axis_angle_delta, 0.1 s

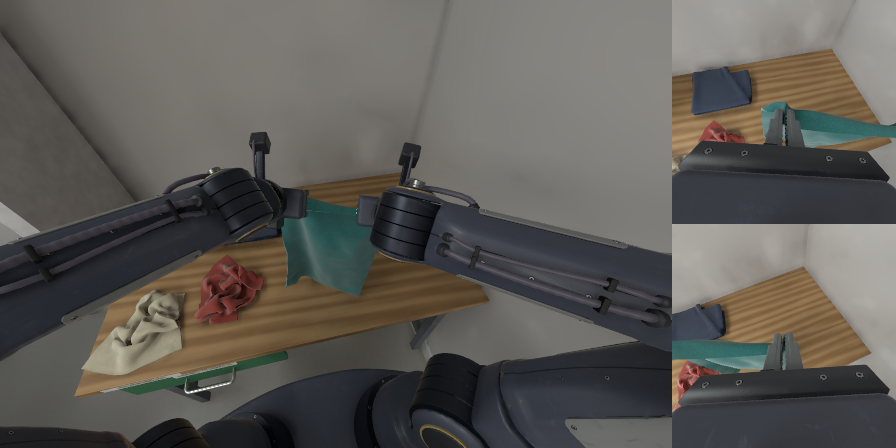R 377 -189 1250, 72 -26 -64, -34 -94 -1, 4. L 445 -4 1250, 72 -26 -64, -35 -94 0, 4. Base. Head -12 48. Camera 48 -17 1602, 65 -14 -74, -21 -98 0

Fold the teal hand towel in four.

right position: 1.3 -0.5 -2.4; rotation: -0.51 0.86 0.00 0.7; gripper: 0.6
left position: 1.3 -0.4 -2.3; rotation: 0.26 -0.47 -0.84 0.1; gripper: 0.3
base: 0.0 0.0 0.0
head: -0.1 0.1
